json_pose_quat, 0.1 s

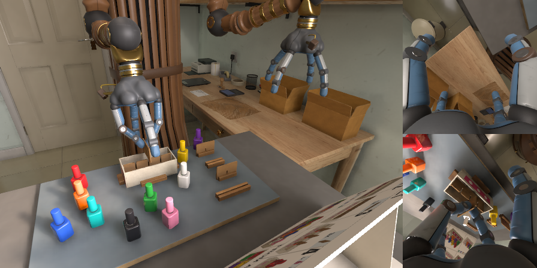R 496 -316 113, 29 -5 -96, 18 98 0, 0, tips 0 -8 178, 116 0 177, 0 9 178, -116 0 177. L 598 222 218, 0 -1 -100, 0 -100 1, 195, tips 0 110 179, 110 0 179, 0 -110 179, -110 0 179. Camera 1020 -528 445, -68 54 -49, 61 79 2
{"right": {"position": [0.496, -0.316, 0.113], "rotation": [0.149, 0.091, 0.985, -0.011], "gripper": 0.000, "thumb": [0.000, -0.008, 0.178], "index": [0.116, 0.000, 0.177], "middle": [0.000, 0.009, 0.178], "ring": [-0.116, 0.000, 0.177]}, "left": {"position": [0.598, 0.222, 0.218], "rotation": [0.003, 1.000, -0.001, 0.002], "gripper": 0.195, "thumb": [0.000, 0.110, 0.179], "index": [0.110, 0.000, 0.179], "middle": [0.000, -0.110, 0.179], "ring": [-0.110, 0.000, 0.179]}}

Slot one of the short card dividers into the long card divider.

{"right": {"position": [0.497, -0.316, 0.110], "thumb": [0.000, 0.005, 0.169], "middle": [0.000, -0.012, 0.165]}, "left": {"position": [0.599, 0.222, 0.218]}}
